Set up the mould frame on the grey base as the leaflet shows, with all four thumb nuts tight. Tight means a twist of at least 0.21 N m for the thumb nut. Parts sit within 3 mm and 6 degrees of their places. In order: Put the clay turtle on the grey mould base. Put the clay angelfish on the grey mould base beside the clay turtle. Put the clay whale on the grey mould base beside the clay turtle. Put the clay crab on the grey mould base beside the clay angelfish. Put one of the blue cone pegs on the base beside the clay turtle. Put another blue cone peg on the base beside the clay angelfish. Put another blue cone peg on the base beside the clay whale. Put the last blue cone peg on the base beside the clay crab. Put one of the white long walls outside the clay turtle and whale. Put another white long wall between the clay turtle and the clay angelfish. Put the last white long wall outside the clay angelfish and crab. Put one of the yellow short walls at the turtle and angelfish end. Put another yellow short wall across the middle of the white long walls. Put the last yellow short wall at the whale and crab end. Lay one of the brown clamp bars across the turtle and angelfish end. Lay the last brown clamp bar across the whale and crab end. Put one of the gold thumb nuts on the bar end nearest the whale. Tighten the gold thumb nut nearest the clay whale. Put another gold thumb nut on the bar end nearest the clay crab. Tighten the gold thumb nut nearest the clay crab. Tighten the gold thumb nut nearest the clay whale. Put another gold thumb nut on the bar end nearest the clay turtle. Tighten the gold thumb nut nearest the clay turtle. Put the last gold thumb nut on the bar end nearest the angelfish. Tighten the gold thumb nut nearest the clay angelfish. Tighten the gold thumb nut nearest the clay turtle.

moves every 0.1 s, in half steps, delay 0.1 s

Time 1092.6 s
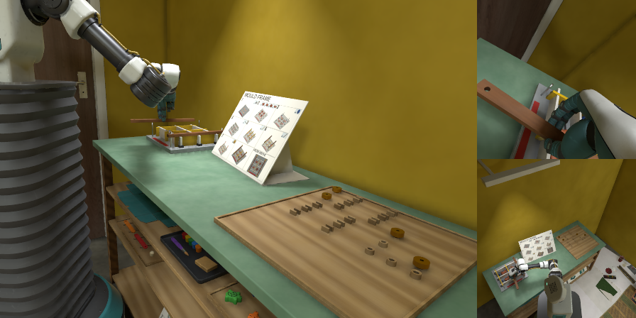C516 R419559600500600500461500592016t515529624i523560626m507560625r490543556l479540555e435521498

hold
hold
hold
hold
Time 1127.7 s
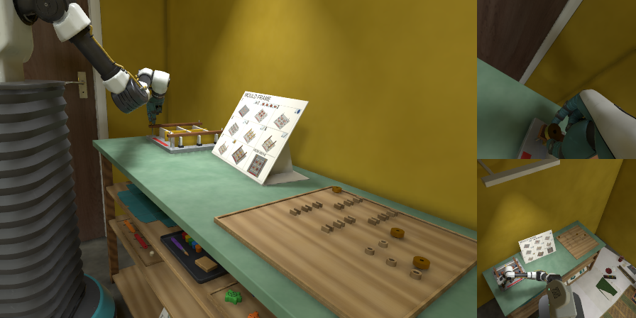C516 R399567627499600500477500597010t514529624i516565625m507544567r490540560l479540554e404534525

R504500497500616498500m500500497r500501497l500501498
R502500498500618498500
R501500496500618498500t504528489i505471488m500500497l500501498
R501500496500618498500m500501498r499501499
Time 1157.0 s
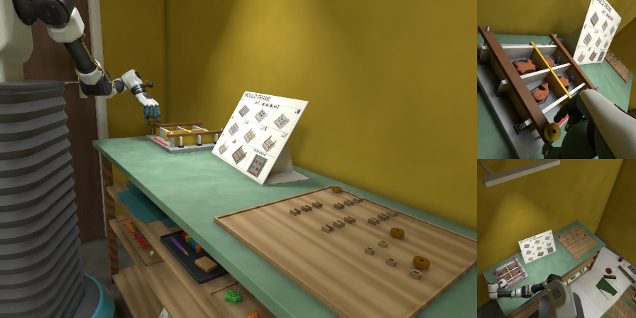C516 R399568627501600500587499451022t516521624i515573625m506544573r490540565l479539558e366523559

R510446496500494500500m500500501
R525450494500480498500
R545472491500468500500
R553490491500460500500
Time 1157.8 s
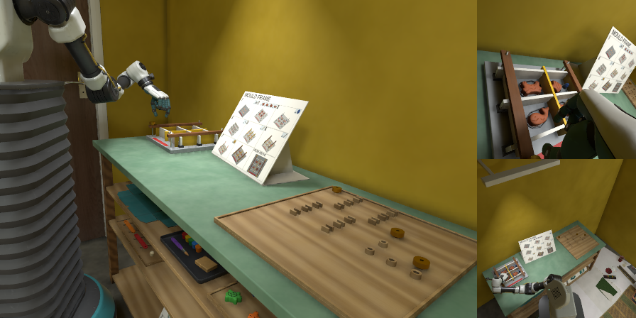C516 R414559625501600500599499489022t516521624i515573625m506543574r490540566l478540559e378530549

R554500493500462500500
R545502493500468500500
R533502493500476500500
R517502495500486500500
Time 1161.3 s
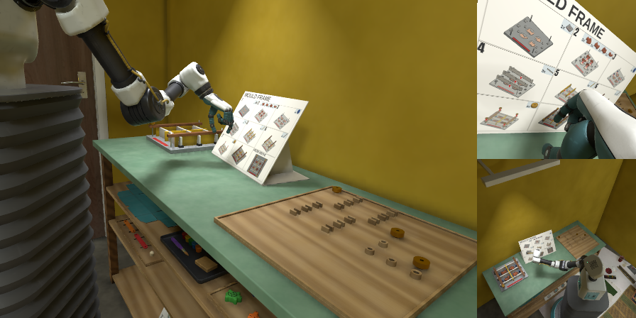C516 R491559537500600500600500495022t516521624i515573625m506543574r490540566l478540559e439532465

B449469479
B450469479
B450469479
B451470480
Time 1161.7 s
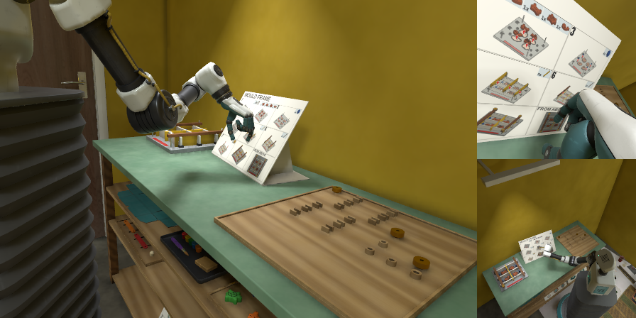C516 R508559507501600500599500489022t516521624i515573625m506543574r490540566l478540559e452532438

B453471480
B454472481
B456473482
B458473483
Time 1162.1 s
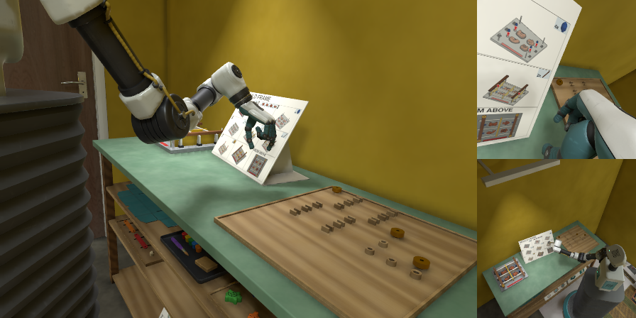C516 R524559476501600500599499483022t516521624i515573625m506543574r490540566l478540559e462532413

B460475483
B463477485
B465479486
B469480487
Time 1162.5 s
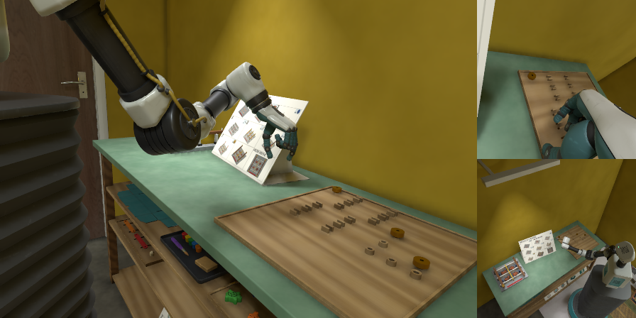C516 R534559454500600500598500479022t516521624i515573625m506543574r490540566l478540559e470532392

B472483487
B475485489
B477487491
B481489493
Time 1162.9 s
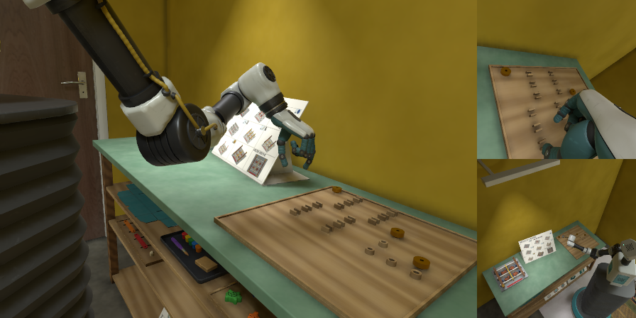C516 R540559437501600500597499476022t516521624i515573625m506543574r490540566l478540559e474532377

B486491494
B491493496
R498500500 B495495498
hold
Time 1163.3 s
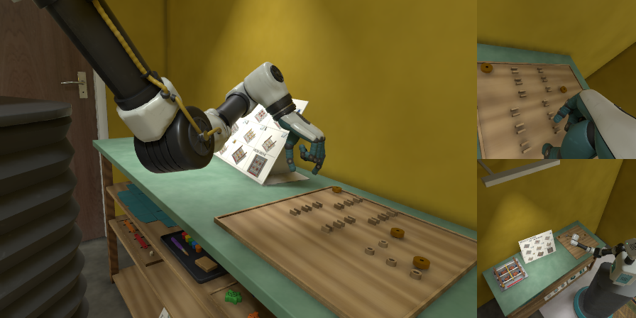C516 R542559432501600500597500475022t516521624i515573625m506543574r490540566l478540559e476532370

hold
hold
R522500486500490500500
R551498476500480500500
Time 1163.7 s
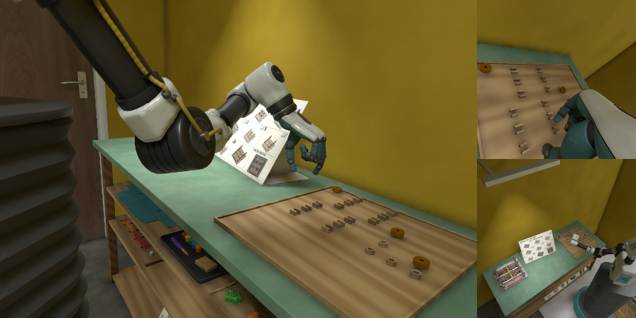C516 R543559431500600500597500477022t516521624i515573625m506543574r490540566l478540559e478532369

R579498463500470500500
R591498459500464500500
R600498455500460500500
R600498453502460500500
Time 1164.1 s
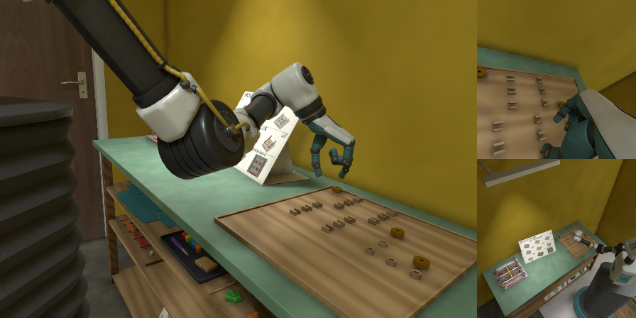C516 R561559424500600499600500500022t516521624i515573625m506543574r490540566l478540559e491528357

R600500453502460500500
R598506454502462500500
R596522456502462500500
R589544459500464498500
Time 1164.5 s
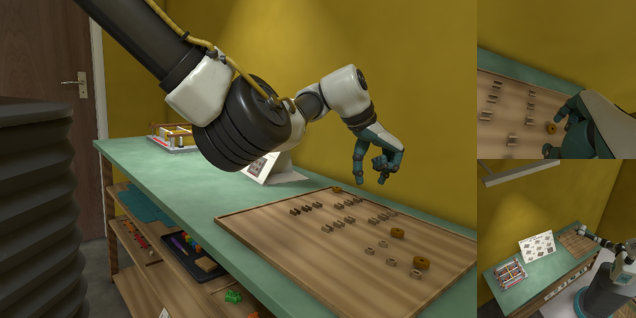C516 R581560416499600500596501527022t516521624i515573625m506543574r490540566l478540559e503519348

R568570469500472498500
R547586478502482498500
R520584487502490500500
R503566493
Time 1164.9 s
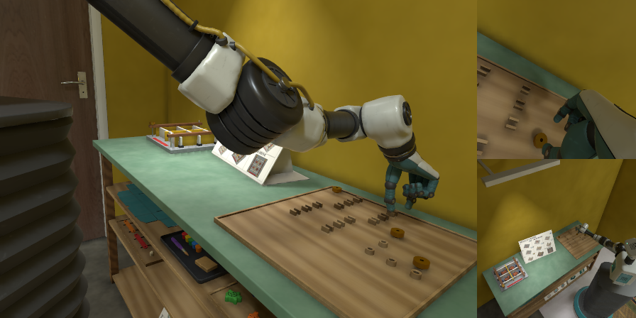C516 R593577411499600500591501541022t516521624i515573625m506543574r490540566l478540559e504516355

R496538499
R494516499500500498500
hold
hold
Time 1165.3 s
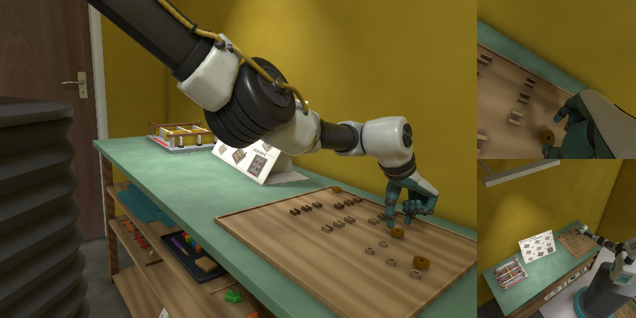C516 R593580411500600500591500541022t516521624i515573625m506543574r490540566l478540559e503516358

hold
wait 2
R491496497
R489496498
hold
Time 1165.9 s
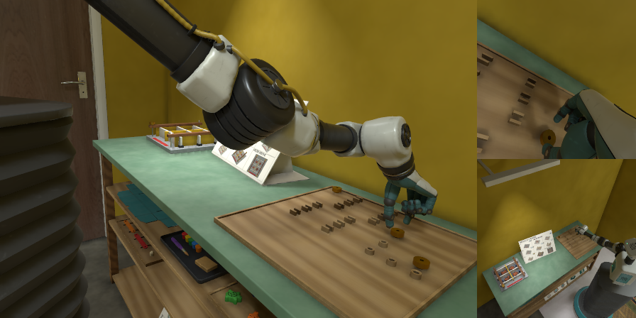C516 R592580411500600500591500541022t516521624i515573625m506543574r490540566l478540559e503517357

hold
hold
R496510490
R496520487500502498500
R496526487
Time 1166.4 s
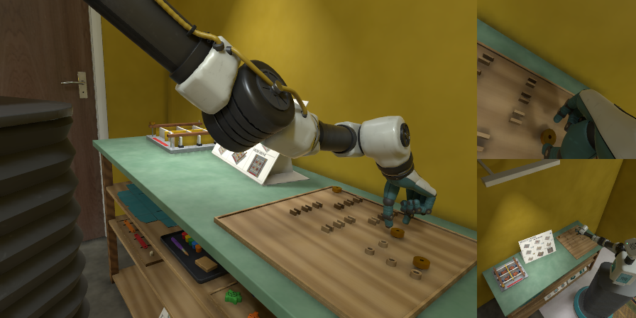C516 R592582410500600500591500541022t516521624i515573625m506543574r490540566l478540559e502517357

R495522493
R496512499502500500500
hold
hold
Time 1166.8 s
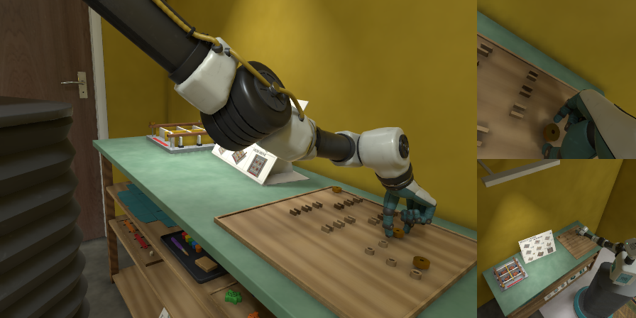C516 R592585410500600500592500540022t516521624i515573625m506543574r490540566l478540559e502517359

hold
Rt500504501i500495500
hold
Rt500504500i500495500
Rt499505500i500495500
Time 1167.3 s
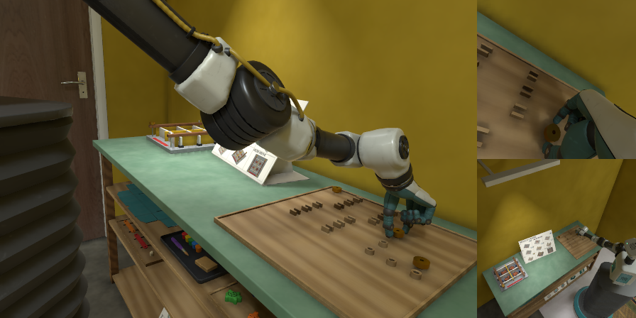C516 R592585410500600500592500540016t516524625i515568626m506543574r490540566l478540559e502517359

Rt499505500i500495500
Rt499500500i500494500
Rt501507498i501493498
Rt501515496i502486495m500500497r500500497l501500498
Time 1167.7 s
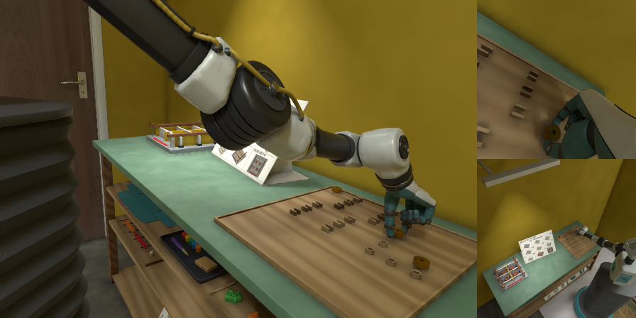C516 R592585410500600500592500540014t515525625i515565626m506543574r490540566l478540559e502517359

Rt502522493i503481493
Rm500500497r500500497l501500497
Rt502521494m500500497r500500497
Ri503481493m500500497l501500498
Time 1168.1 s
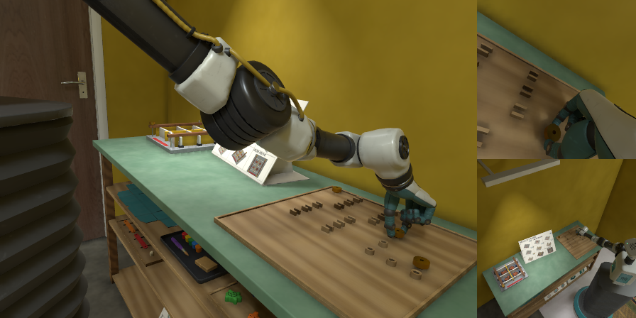C516 R592585410500600500592500540011t515527624i515564625m507544570r490540562l479540556e502517359

Rm500500497r500500497l500500498
hold
R495486497m500500497r500501497l500500498
R495462497
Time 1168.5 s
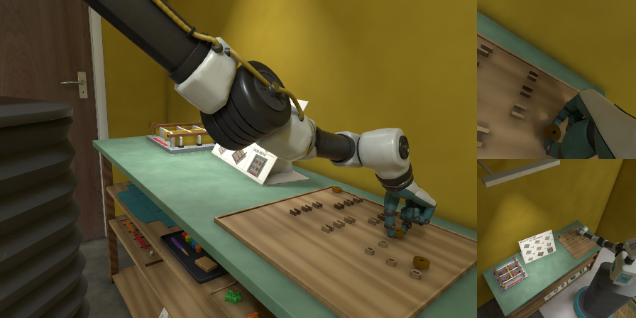C516 R592585410500600500592500540011t516527624i515564625m507544567r490540559l479540554e502517358

R495434495m500500497r500501498l500501498
R491412497
R474410504500496500500
R446422519500490500500m500501498r500501499l500501499
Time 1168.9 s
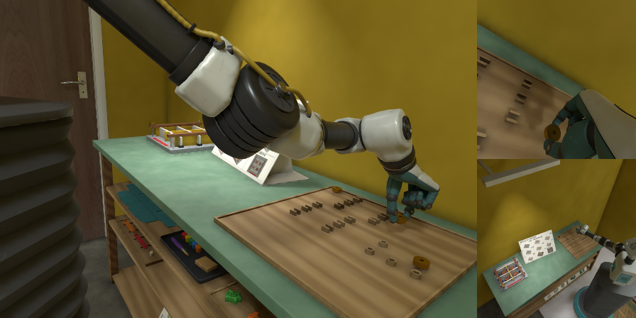C516 R592572410501600500591499540011t516527624i515564625m507544564r490541557l478541552e505517347

R418446530500484502500
R401468536500482502500
R393484538500480502500t501520494r499501499
R393496540500480502500
